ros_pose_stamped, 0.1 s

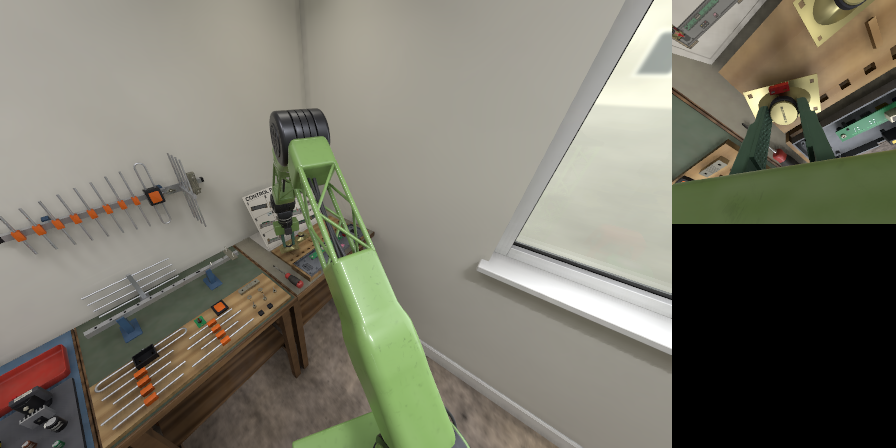R 912 153 52, 0 0 -100, 16 -99 0, 34. Base. Camera 25 170 760, 79 -23 -56, -28 -96 0
pose: {position: {x: 0.9122, y: 0.1528, z: 0.0518}, orientation: {x: -0.997, y: -0.079, z: -0.001, w: 0.001}}
gripper: {position: 0.0337}
base: {forward: 0.0000, left: 0.0000, turn_left: 0.000}

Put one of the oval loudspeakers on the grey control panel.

pose: {position: {x: 0.8980, y: 0.1453, z: 0.0528}, orientation: {x: -1.000, y: -0.012, z: -0.001, w: 0.001}}
gripper: {position: 0.0000}
